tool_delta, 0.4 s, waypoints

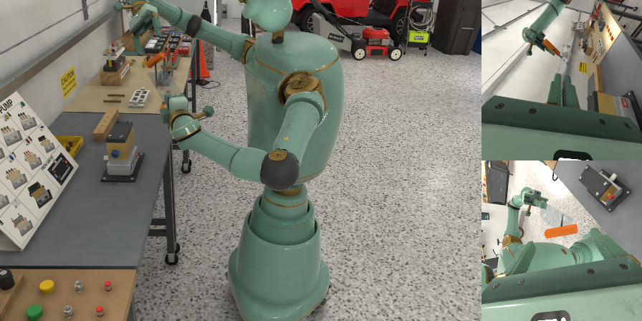R -299 341 1405, 28 65 -71, -68 65 32, 101. L -201 449 1168, -40 -12 91, -5 99 11, 5. Base. Camera 1567, 2 49 87, 100 -4 0

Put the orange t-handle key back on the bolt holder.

R500500500 L501499500501500500495 B503501507
